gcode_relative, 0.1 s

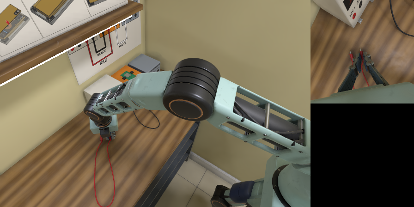R 685 7 28, 15 -19 -97, -78 -62 0, 10. Camera 306 336 761, 30 -60 -74, -89 -46 2

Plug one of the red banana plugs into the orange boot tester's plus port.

G91 G1 X-0.2 Y-0.1 Z11.8 A0.0 B0.0 C0.0 S0.0
